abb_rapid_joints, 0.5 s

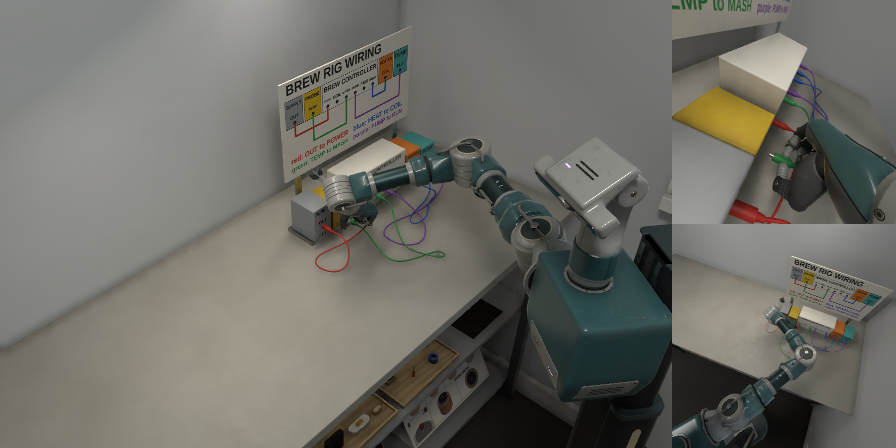R joints 68 86 -80 88 -122 103 -30, 368 -627 39, 14 -19 -97, -80 -60 0, 2, tips 18 34 106, 18 57 108, 7 45 62, -11 43 56, -22 42 50. Torso joints 656. Base. Camera 571 789 1161, -9 -78 -62, -99 12 -1
MoveAbsJ [68.4,86.1,-80.3,88.2,-122.0,102.8,-30.2], vmax, fine, tool0;
g_MoveTo 1.6;
Set_thumb [18.0,34.4,105.8];
Set_index [18.5,56.8,107.9];
Set_middle [6.6,45.3,62.2];
Set_ring [-10.6,43.0,55.5];
Set_little [-22.0,42.3,50.5];
Set_torso [655.5];
Set_base [0.0,0.0,0.0];

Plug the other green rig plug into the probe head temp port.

MoveAbsJ [68.7,84.3,-79.8,84.0,-123.0,101.9,-32.7], vmax, fine, tool0;
g_MoveTo 0.1;
Set_thumb [19.1,39.9,103.2];
Set_index [19.5,50.6,104.6];
Set_ring [-10.8,43.2,55.4];
Set_little [-22.2,42.2,50.2];
